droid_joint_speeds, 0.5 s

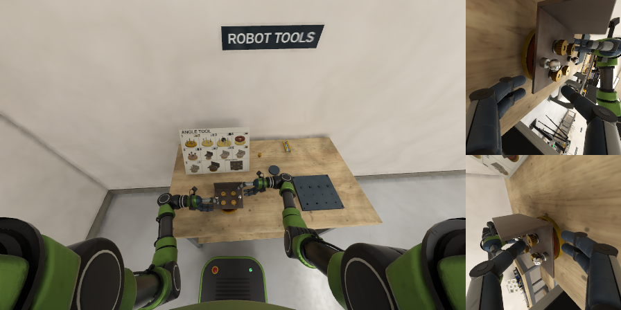R joints 8 13 60 91 -103 73, 500 -57 70, -6 82 -57, 4 -57 -82, 56, tips 0 -37 145, 12 35 146, -12 36 146. L joints 19 -4 80 91 -105 77, 414 104 70, 5 -82 -57, 4 -57 82, 56, tips 0 37 145, 12 -36 147, -12 -36 147. Torso joints 714. Base. Head 0 52. Camera 109 0 893, 62 0 -79, 0 -100 0

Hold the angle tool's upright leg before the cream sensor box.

[0.00, 0.00, -0.02, 0.00, 0.00, -0.01, 0.56, 0.000, 0.000, 0.000, 0.000, 0.000, 0.000, 0.000, 0.000, 0.000, -0.01, 0.02, -0.04, 0.00, 0.01, -0.02, 0.56, 0.000, 0.000, 0.000, 0.000, 0.000, 0.000, 0.000, 0.000, 0.000, 0.000, 0.000, 0.000, 0.000, 0.00, 0.00]
